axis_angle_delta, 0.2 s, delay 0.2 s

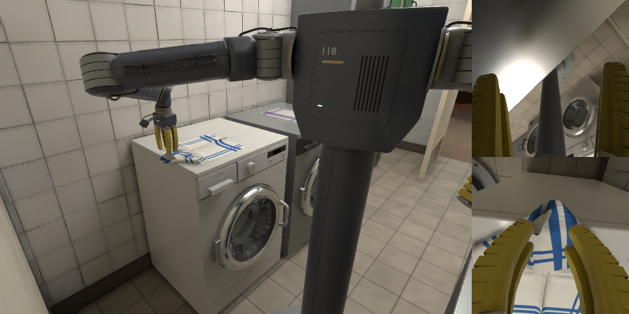R 32 -690 899, 0 0 -100, -25 -97 0, 41. L 465 249 1171, 0 0 -100, 56 -83 0, 110. Camera 789 111 1319, -78 -48 -40, -52 85 -1

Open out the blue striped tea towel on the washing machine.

right position: -8.1 2.1 2.0; rotation: 0.94 -0.30 -0.14 0.1; gripper: 4.0
left position: 0.0 0.0 0.0
